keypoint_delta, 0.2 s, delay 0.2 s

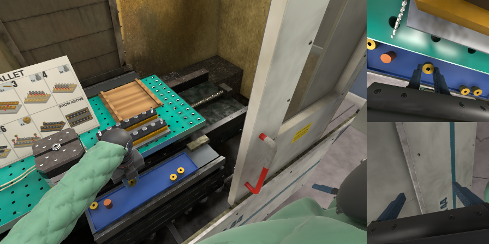R 512 843 405, -47 58 67, 36 81 -45, 110. L -209 672 399, 0 100 0, 79 0 62, 26. Base. Camera 1568, -3 70 72, 100 4 0

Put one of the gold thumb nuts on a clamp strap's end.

R500500500501500500500500499 L481406517469499491533499508 B500500500
